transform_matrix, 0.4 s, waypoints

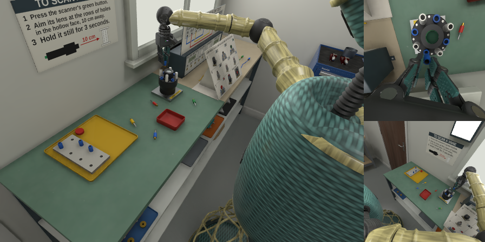R 799 -469 194, -1 -1 -100, 46 89 -1, 15. Camera 214 503 743, 30 -69 -66, -87 -48 10
matrix: -0.890 0.456 -0.006 0.799 0.456 0.890 -0.006 -0.469 0.003 -0.008 -1.000 0.194; gripper: 0.015

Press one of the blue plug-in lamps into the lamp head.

matrix: -0.894 0.448 -0.005 0.799 0.448 0.894 -0.003 -0.469 0.003 -0.005 -1.000 0.165; gripper: 0.000
